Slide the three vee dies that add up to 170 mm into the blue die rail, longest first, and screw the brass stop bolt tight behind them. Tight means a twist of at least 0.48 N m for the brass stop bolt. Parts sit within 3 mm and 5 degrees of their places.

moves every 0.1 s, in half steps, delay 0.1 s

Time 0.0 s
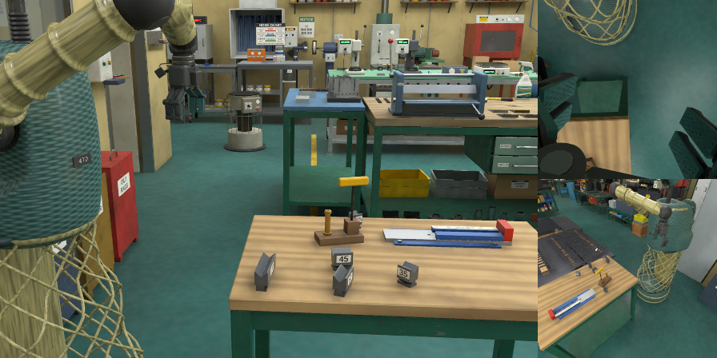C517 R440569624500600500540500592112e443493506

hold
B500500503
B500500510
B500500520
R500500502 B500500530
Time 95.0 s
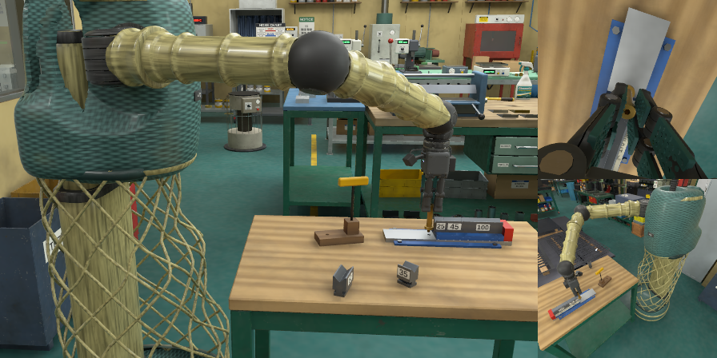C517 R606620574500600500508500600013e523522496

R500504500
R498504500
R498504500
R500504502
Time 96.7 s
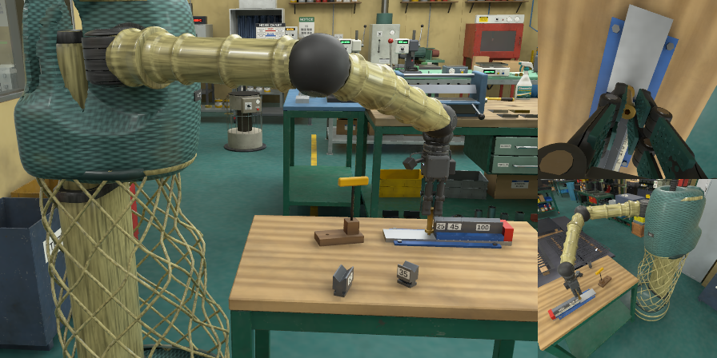C517 R606622574500600500507500600013e523524497

R502504500
R500504500
hold
hold
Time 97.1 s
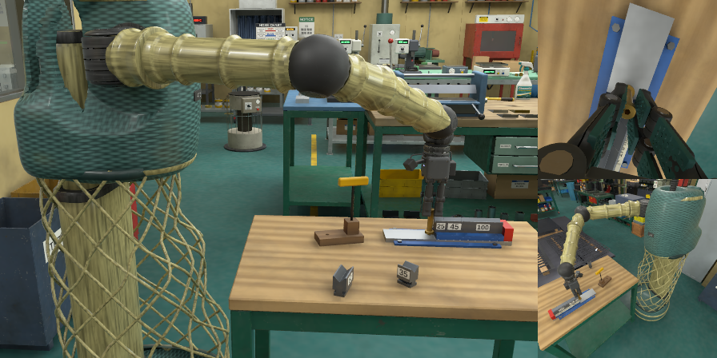C517 R607622574500600500507500600013e524524497

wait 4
R500504500500508500500
R500504500500526500500
R500504500500546500500
R500502500500562500500
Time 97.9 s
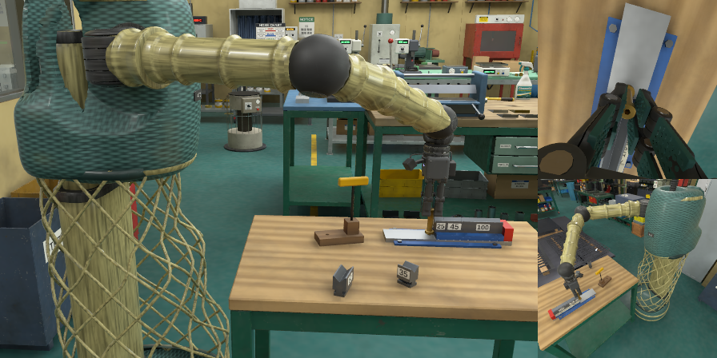C517 R607622574500600500516500599013e524524497

R500502500500570500500
R500504500500572500500
R500504500500572500500
R500504500500572500500
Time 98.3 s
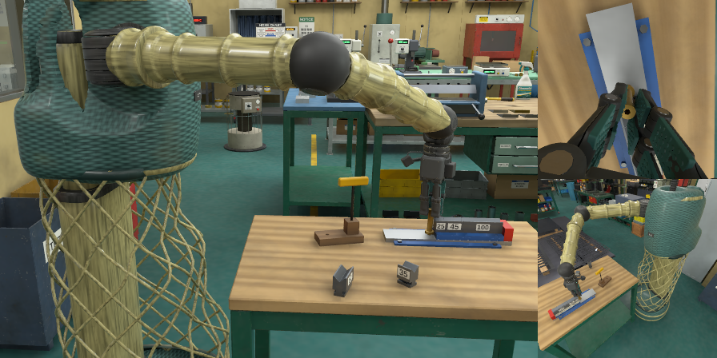C517 R607622574500600500560500580013e524523497

R500504500500572500500
R500504500500572500500
R500504500500572500500
R500504500500574500500
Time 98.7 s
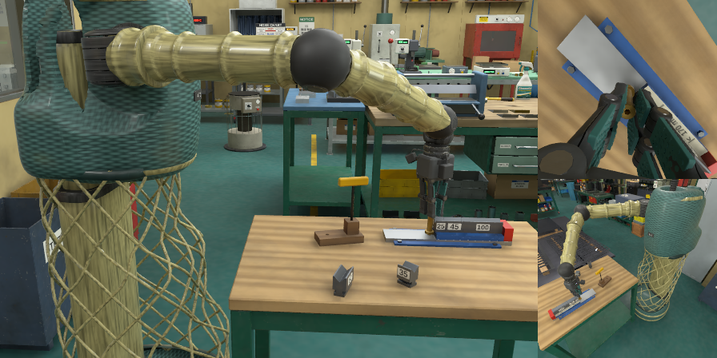C517 R607622574500600500592500538013e524521498

R500502500500572500500
R500502500500572500500
R500504500500572500500
R500504500500572500500
